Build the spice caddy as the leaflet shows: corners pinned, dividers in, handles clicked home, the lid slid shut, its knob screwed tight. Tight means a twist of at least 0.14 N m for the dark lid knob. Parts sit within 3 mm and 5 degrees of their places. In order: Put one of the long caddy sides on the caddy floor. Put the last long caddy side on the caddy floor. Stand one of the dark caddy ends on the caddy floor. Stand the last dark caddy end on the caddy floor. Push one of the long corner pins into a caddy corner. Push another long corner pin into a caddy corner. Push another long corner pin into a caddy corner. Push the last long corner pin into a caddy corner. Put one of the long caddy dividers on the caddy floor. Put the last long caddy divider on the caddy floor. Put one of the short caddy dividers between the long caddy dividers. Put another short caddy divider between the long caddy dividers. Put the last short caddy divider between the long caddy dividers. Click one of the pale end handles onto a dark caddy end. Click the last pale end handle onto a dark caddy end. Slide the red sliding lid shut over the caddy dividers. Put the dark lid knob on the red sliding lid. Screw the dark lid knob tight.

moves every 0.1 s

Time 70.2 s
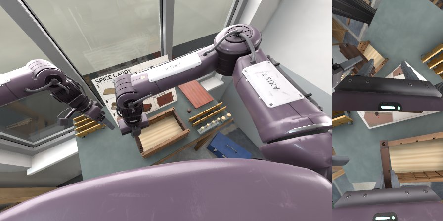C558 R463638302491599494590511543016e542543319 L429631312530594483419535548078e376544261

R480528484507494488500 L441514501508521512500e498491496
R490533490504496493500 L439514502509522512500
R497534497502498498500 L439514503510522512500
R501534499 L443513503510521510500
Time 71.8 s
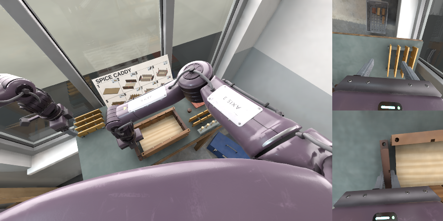C558 R459665299500600500588500547016e523561312 L385642315500600500452500588078e372544248

R502498499
hold
hold
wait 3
R501502500500501500500
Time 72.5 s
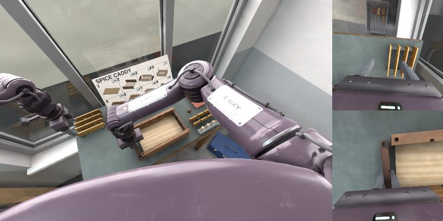C558 R459665299500600500588500547016e523561312 L385642315500600500452500588078e372544248

R502504501500502500500
R503503501500504500500
R504500502500505500500
R503500503500505500500
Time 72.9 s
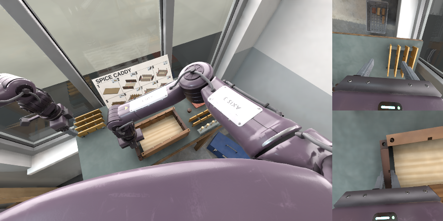C558 R459666300500600499591500542016e523562312 L385642315500600500452500588078e372544248

R503500504501504500500
R502500504501501500500
R502500504500498500500
R504500503500496500500
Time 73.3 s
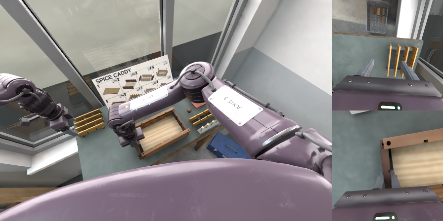C558 R460666301500600499591500542016e524562312 L385642315500600500452500588078e372544248

R505500503500495500500
R507500503500496500500
R509500503500497500500
R510500502
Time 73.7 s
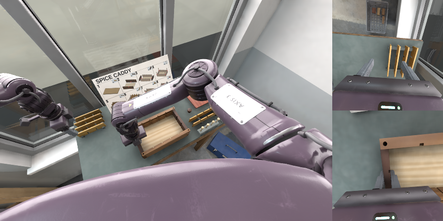C558 R462666303500600499588501547016e526561313 L385642315500600499452500588078e372544248

R509500501
hold
R504500500501500499500
hold
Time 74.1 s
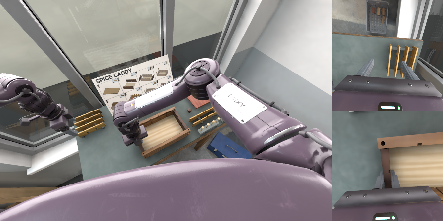C558 R464666303500600499588500547016e528561314 L385642315500600500452500588078e372544248

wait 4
R501499499500500500500
hold
hold
hold
